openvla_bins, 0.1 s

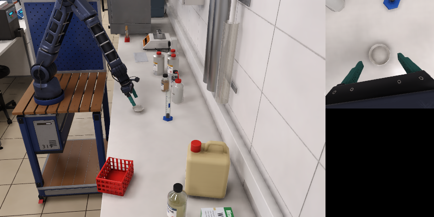R -180 -55 1916, 38 80 46, -3 51 -86, 98. Camera 1843, 1 -86 -51

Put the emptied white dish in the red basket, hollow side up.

128 128 129 128 128 128 227
